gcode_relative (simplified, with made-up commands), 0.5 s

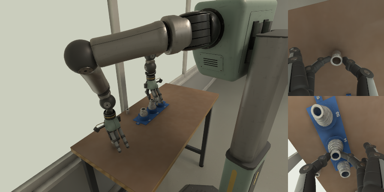R 514 32 107, -2 0 -100, -100 0 2, 22, tips 0 -22 144, 23 78 145, 0 18 146, -23 78 145. L 389 419 44, -2 1 -100, 100 0 -2, 26, tips 0 24 145, 23 -95 135, 0 -19 146, -23 -97 134. Base. Camera -272 716 645, 71 -55 -44, -63 -77 -5

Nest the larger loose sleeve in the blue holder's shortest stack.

T1 G91 G1 X-0.5 Y0.0 Z0.1 A0.0 B0.0 C0.0 S28.1
T1 M100 (thumb) 0.0 -7.9 1.6
T1 M100 (middle) 0.0 10.5 2.4
T2 G91 G1 X11.1 Y-31.7 Z53.3 A0.0 B0.0 C0.0 S11.1
T2 M100 (index) 0.0 6.8 4.5
T2 M100 (middle) 0.0 1.0 0.1
T2 M100 (ring) 0.0 9.9 6.5
